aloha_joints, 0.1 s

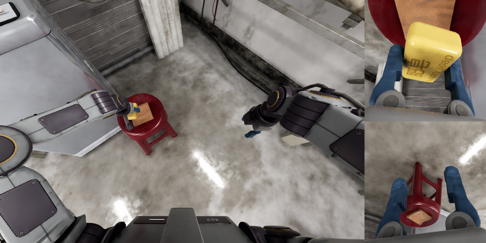R joints 165 14 12 114 27 -51 -103, 360 -240 712, 0 0 -100, -100 0 0, 48. L joints 128 28 31 96 41 -11 -20, 488 258 582, 33 4 -94, -12 99 0, 53. Torso joints 115. Base. Head 0 69. Camera 216 0 1132, 36 0 -93, 0 -100 0
[2.231, 0.487, 0.543, 1.667, 0.721, -0.188, -0.341, 0.73, 2.885, 0.244, 0.209, 1.984, 0.469, -0.890, -1.798, 0.67, 0.115, 0.000, 0.000, 0.000, 0.002, 1.200]

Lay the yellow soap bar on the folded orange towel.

[2.055, 0.388, 0.568, 1.477, 0.734, -0.164, -0.164, 0.56, 2.885, 0.245, 0.208, 1.984, 0.468, -0.890, -1.799, 0.67, 0.115, 0.000, 0.000, 0.000, 0.003, 1.200]
